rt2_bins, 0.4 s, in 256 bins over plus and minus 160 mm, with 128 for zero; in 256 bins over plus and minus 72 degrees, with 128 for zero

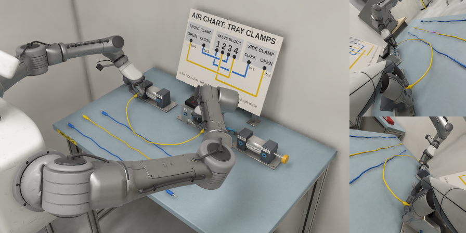R 761 -63 42, 17 -1 -99, 4 100 0, 0, tips 18 41 122, 19 63 123, 7 48 67, -11 47 59. L 763 312 44, 16 0 -99, -4 100 -1, 0, tips 18 -42 122, 19 -63 123, 7 -49 67, -11 -47 60. Base. Camera -165 -793 1021, 57 55 -61, 67 -74 -3

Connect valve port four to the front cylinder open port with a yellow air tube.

0 133 128 130 129 117 128 255 129 136 123 129 121 122 128 128 129 128 127 129 133 127 129 128 124 128 255 128 127 127 128 130 127 128 128 128 128 128 128 128 128 128
